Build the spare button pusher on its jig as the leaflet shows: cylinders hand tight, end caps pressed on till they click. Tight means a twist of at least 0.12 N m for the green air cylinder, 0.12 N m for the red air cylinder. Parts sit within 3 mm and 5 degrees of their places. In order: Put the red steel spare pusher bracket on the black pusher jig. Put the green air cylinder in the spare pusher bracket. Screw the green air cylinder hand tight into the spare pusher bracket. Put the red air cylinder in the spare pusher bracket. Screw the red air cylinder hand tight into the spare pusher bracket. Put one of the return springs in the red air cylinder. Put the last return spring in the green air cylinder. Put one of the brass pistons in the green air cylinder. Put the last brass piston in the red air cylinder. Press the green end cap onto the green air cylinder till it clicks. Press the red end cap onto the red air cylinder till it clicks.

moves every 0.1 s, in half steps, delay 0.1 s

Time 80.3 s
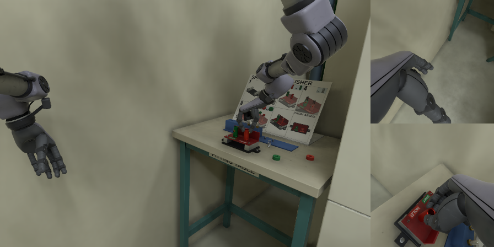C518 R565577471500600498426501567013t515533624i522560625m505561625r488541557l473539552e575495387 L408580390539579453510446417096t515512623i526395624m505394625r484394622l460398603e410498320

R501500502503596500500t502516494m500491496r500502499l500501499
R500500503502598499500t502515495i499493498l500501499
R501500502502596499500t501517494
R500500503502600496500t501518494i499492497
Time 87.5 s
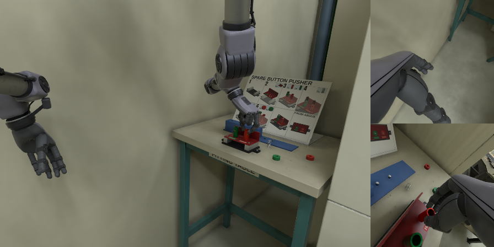C518 R566578471500600502568501426015t514531624i522560625m505560625r488543556l472540551e533507410 L408580390539579453510446417096t515512623i526395624m505394625r484394622l460398603e410498320

R500500497496552501500t501500500i500501500
Rt500499500i500501500m500501500
R500500500500500500500i500502500m500501500
R501500502500466500500t500496499i500505500m500505500r500499501l500500501
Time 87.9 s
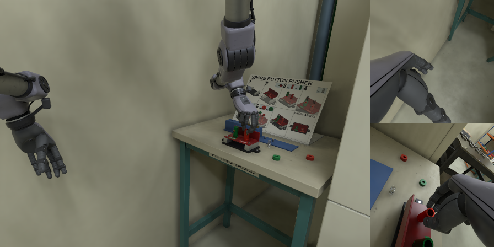C518 R566578471500600500540500408019t514529625i522562625m505562625r488543556l472540551e536503420 L408580390539579453510446417096t515512623i526395624m505394625r484394622l460398603e410498320

R501500502500420500500t500493499i501507500m500508500r500498505l500499504
R497500500500388500500t501495500i501506500r500497506l500499504
R499500498500378500500r500498507l500499505
R500500500502376499500r500499505l500499504
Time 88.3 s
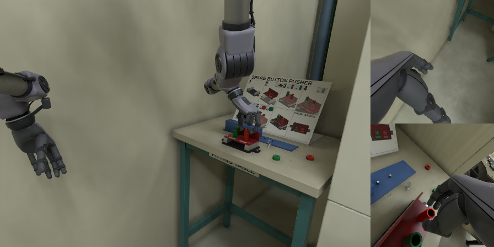C518 R566578471499600500583501444032t515523624i522569625m505569625r489540561l473539555e533507410 L408580390539579453510446417096t515512623i526395624m505394625r484394622l460398603e410498321

R499500498502378499500i500501500m500501500l500499503
R497500500502376499500r500500502l500499502
R500498500503376500500
R499498498503374500500
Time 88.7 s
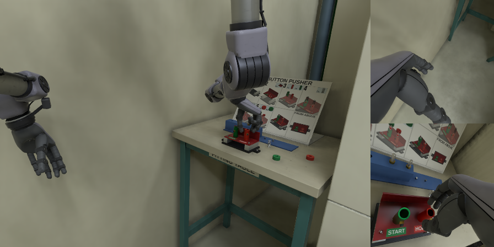C518 R566578471500600499596501527033t515523624i523570625m505571625r489540565l473538559e535511388 L408580390539579453510446417096t515512623i526395624m505394625r484394622l460398603e410498321

R499498498503376500500
R497498500504380502500
R498496501504388502500
R499496498501392502500
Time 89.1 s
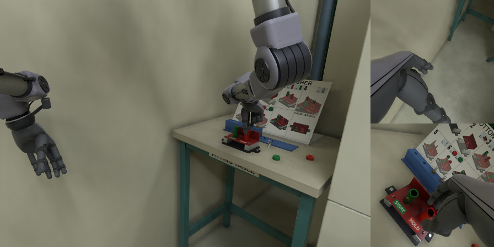C518 R565578471500600499543501590033t515523624i523570625m505571625r489540566l473538559e549507372 L408580390539579453510446417096t515512623i526395624m505394625r484394622l460398603e410498321

R499498498501396502500
R500498500503402503500
R501498502503402503500
R501498502500402503500
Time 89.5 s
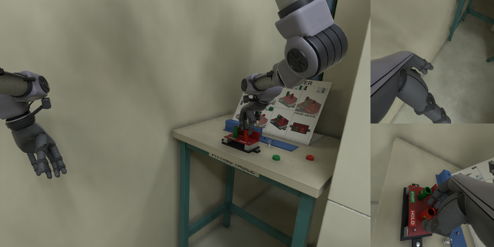C518 R565578471501600500473500596033t515523624i523570625m505571625r489540566l473538559e566500372 L408580390539579453510446417096t515512623i526395624m505394625r484394622l460398603e410498320

R500496500500398503500
R500496500500392503500
R500496500500386503500t500502500m500498500
R500496503500378503500t500506500i500496500m500495500
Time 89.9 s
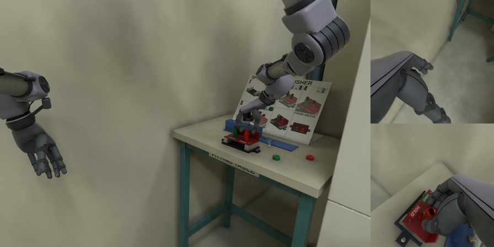C518 R566578470501600500415501553033t515523624i523570625m505571625r489540566l473538559e575495385 L408580390539579453510446417096t515512623i526395624m505394625r484394622l460398603e410498320

R500498503500378503500t500509500i499493500m500492500
R498498501498378501500t500504500i499491500m500495500
R498498501497386500500t500504500i500496500m500495500
R497496503497428500500t500501500m500499500
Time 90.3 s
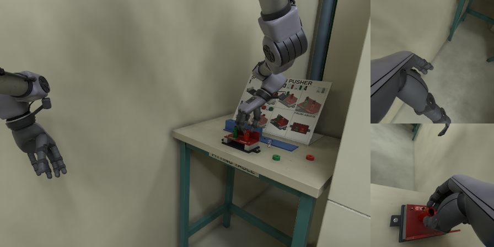C518 R566578471500600501404500471018t515530624i522563625m505563625r489540566l473538559e566496409 L408580390539579453510446417096t515512623i526395624m505394625r484394622l460398603e410498320

Rt501516495i500494498m500493497r500500499l500500499
Rt503530487i499486495m500487493r500500497l500500497
Rt504534484i499484494m500485492
R499500498498510501500t504529487i499486495m500487494r500500497l500500498
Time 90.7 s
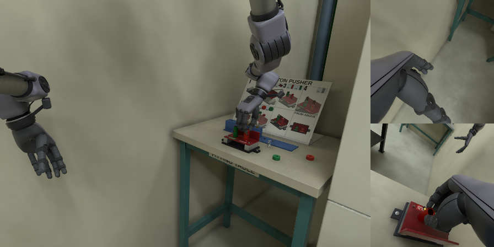C518 R566578471500600500413500451013t514533623i522561625m505561624r489540564l473538557e559496419 L408580390539579453510446417096t515512623i526395624m505394625r484394622l460398603e410498320

R499500498500552500500m500486494r500500497l500500498
R497500497499596498500t505526489m500487495l500500498
R497500497500620500500t504523491i499487496m500488495r500500497l500500498
R497500497501626502500t504521492i499489496m500490496l500501498
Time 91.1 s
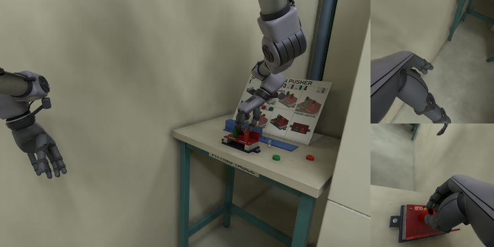C518 R566578471501600500400501494013t514534624i522561625m505561624r489540561l473538555e565496410 L408580390539579453510446417096t515512623i526395624m505394625r484394622l460398603e410498321

R497500497501620502500t503518493i499491497m500492496r500501497l500501498
R496502498501620502500t503515495i499493497m500493497l500501498
R497502500501614502500t503514496i499493498r500501498l500501498
R497500500503606500500t502515495i499492497r500501499
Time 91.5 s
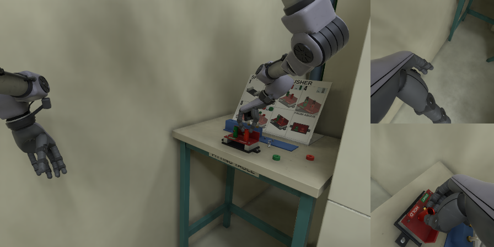C518 R565578471500600499429501571013t515533624i522562625m505561624r488541557l473539552e575495386 L408580390539579453510446417096t515512623i526395624m505394625r484394622l460398603e410498321

R497500500503598500500t502519494i499490497m500492497r500501499l500501499
R498500501503596500500t502519493m500491497r500502499
R497500503502594499500t503521492i499489496m500491496
R497500503502598499500t503520492
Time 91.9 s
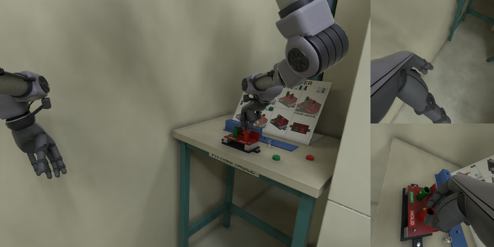C518 R565578471499600499492501600013t515533624i522562625m505560625r488543556l472540551e566500372 L408580390539579453510446417096t515512623i526395624m505394625r484394622l460398603e410498321

R500502503502604499500t503519493i499490497m500491496
R500502503502612499500
R501502504500620497500
R503502503499626498500
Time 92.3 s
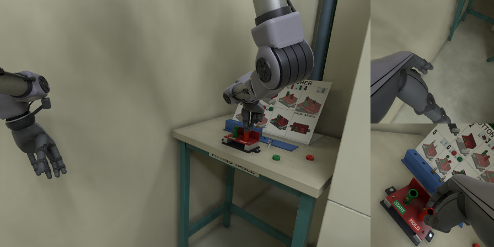C518 R565578471499600500561501579013t515533624i522561625m505560624r488543556l472540551e550507371 L408580390539579453510446417096t515512623i526395624m505394625r484394622l460398603e410498320

R503500503499626498500
R501500502499626498500
R501500502497624497500m500493497
R501500502497622497500
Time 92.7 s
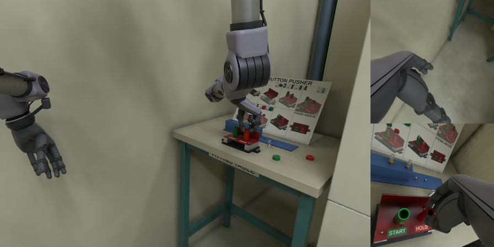C518 R565578471499600501600501504013t515532624i522561625m505560624r488543556l472540551e535511387 L408580390539579453510446417096t515512623i526395624m505394625r484394622l460398603e410498320

R503500500499624498500t502519494i499492498m500494498
R504500499497626500500t501509498i500496499m500497499
R503500497497626500500t501500500i500500499m500499500
R503500497497598500500t501500500i500501500m500500499
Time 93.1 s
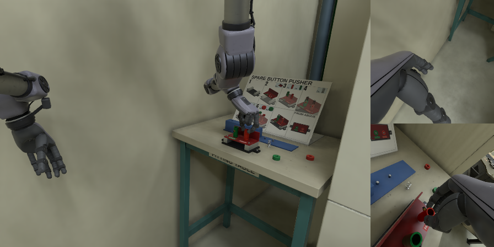C518 R566578471499600501567501426014t514531624i522561625m505560624r488543556l472540551e533507410 L408580390539579453510446417096t515512623i526395624m505394625r484394622l460398603e410498320

R500500497497552500500t501500500i500501500m500501500
R500500497t501500499i500501500
R502500499498500501500t501499499i500502500m500501500
R503500500500468500500t500496499i501505500m500506500r500499501l500500501
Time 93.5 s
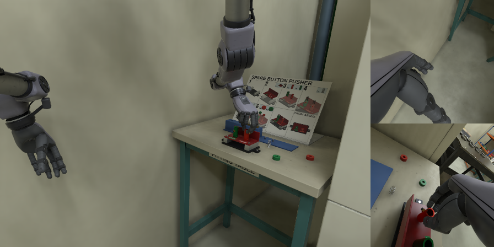C518 R566578471500600500539500408018t515529624i522562625m505561624r488543556l472540551e536503420 L408580390539579453510446417096t515512623i526395624m505394625r484394622l460398603e410498320

R501500502500424500500t500494500i501507500m500508500r500498505l500499504
R496502498500392500500i501506501m500507501r500497506l500499504
R496502498500382500500t500497501r500498507l500499505
R498500501502382499500r500499505l500499504
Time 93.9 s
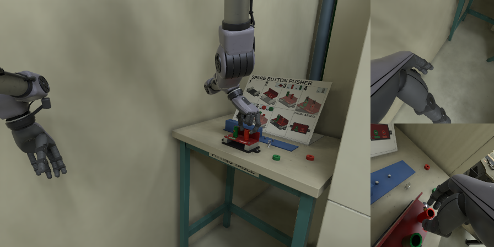C518 R566578471499600499582500442032t515523624i523570625m505569625r489541561l473539555e533507411 L408580390539579453510446417096t515512623i526395624m505394625r484394622l460398603e410498321

R498500501503380500500m500501500r500500504l500499504
R497500500503382500500t500501500
R499500498503380500500
R499500498503380500500
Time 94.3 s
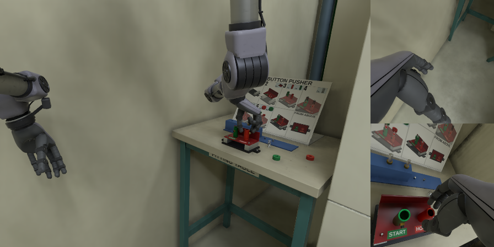C518 R566578471499600499598501522033t515523624i523570626m505570625r489540566l473538559e535511389 L408580390539579453510446417096t515512623i526395624m505394625r484394622l460398603e410498321

R496500498503380500500
R496498498503384500500
R499498498501384502500
R502498499503388503500
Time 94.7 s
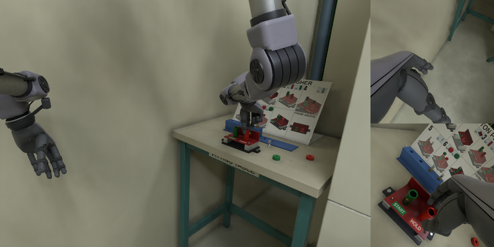C518 R565578471500600499550501587033t515523624i523570626m505571625r489540566l473538559e547508373 L408580390539579453510446417096t515512623i526395624m505394625r484394622l460398603e410498321

R502498499503396503500
R500498500503402503500
R500498500501404502500
R500496500501404502500
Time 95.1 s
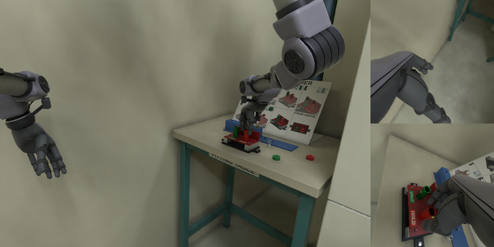C518 R565579471501600499479501598033t515523624i523570626m505571625r489540566l473538559e564501371 L408580390539579453510446417096t515512623i526395624m505394625r484394622l460398603e410498320

R498496501500402503500
R498498501500396503500
R500496503500394503500t500503500i500496500m500498500
R500496500500388503500t500505500i499494500m500494500
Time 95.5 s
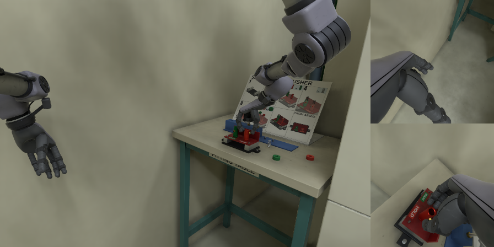C518 R565578470501600500421501561032t515523624i523570626m505570625r489540566l473538559e574495384 L408580390539579453510446417096t515512623i526395624m505394625r484394622l460398603e410498320

R500496500498382504500t500505500i499494500m500491500
R498498501497380503500t500505500i499494500m500495500
R497496503498396501500t500504500m500495500
R496496501498440501500t500504500m500501500
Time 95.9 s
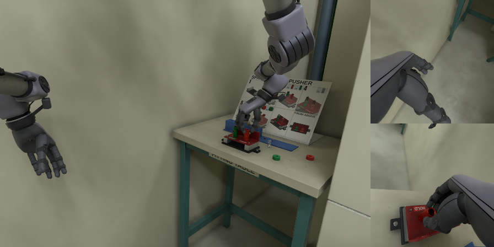C518 R566578471500600501401500484019t515529624i522562626m505563625r489540566l473538559e568496406 L408580390539579453510446417096t515512623i526395624m505394625r484394622l460398603e410498320

R499498498497480500500t501508497i500495498m500496498r500500499
Rt502519493i499490496m500492496r500500497l500500498
Rt502516494i499491497m500492497
Rt502517494r500500497l500500497
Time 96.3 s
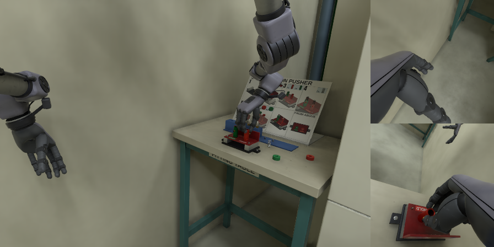C518 R565578470500600500405500468014t515532624i522560625m505561624r489540564l473538558e563496414 L408580390539579453510446417096t515512623i526395624m505394625r484394622l460398603e410498320

R500500500500504500500t502518494i499491497m500493497r500500497
R500500500500538500500t502517494l500500498
R498502501500582500500i499492497r500500497l500500498
R500500500500610500500t501518494i499491497m500493497l500500498
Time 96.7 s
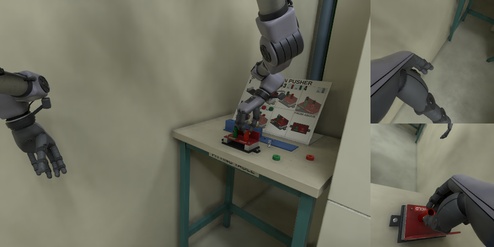C518 R565578471500600500401500485013t515532624i522560625m505561624r489540561l473538555e564496411 L408580391539579453510446417096t515512623i526395624m505394625r484394622l460398603e410498321

R498500501500616500500t502520493i499490496m500491496r500501497l500501498
R498500501501616502500t502521492i499489496l500501498
R498500501503612500500r500501498l500501498
R500500500503608500500t503520493i499490497r500501499l500501498
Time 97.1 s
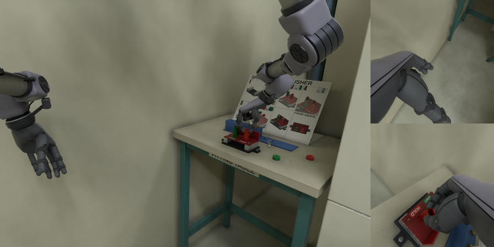C518 R565578471500600499421501561013t515532623i522560625m505561624r488541557l473539553e574495389 L408580390539579453510446417096t515512623i526395624m505394625r484394622l460398603e410498320

R501500502503600500500
R501500502502596499500
R501500502502592499500t502518494m500492497r500501499
R501500502500594497500t502517494i499491496
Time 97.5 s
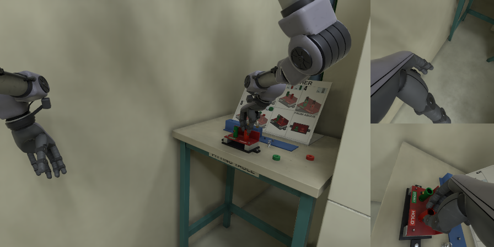C518 R565578471499600499480501598013t515532623i522560625m505561624r488542556l472540551e568499374 L408580390539579453510446417096t515512623i526395624m505394625r484394622l460398603e410498321

R501502502500600497500t502516495i499491497m500493497
R501502502500608497500t502515495
R501500502500614497500
R501500502499616496500
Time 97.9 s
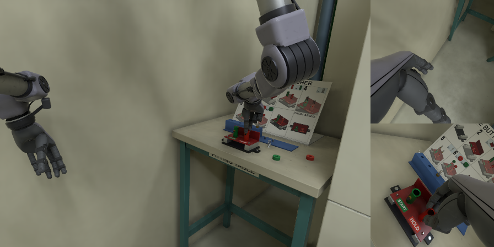C518 R565578471498600500550501587013t515532624i522560625m505561624r488543556l472540551e552506371 L408580390539579453510446417096t515512623i526395624m505394625r484394622l460398603e410498321

R503502500499618496500
R503500500497620497500
R503500500497622497500
R503500497496622498500t501517495
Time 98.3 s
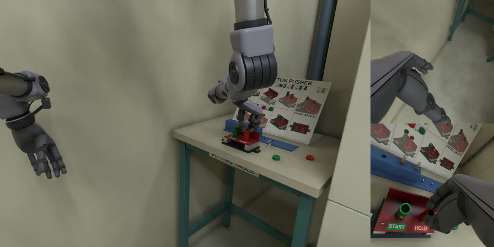C518 R565578472498600501598501521013t515532624i522560625m505561624r488543556l472540551e537511383 L408580390539579453510446417096t515512623i526395624m505394625r484394622l460398603e410498320

R503500497496618498500
R502500496496616498500
R500500497497618500500t501509498i500496499m500496499
R499500496496618501500t501500500i500501500m500499500
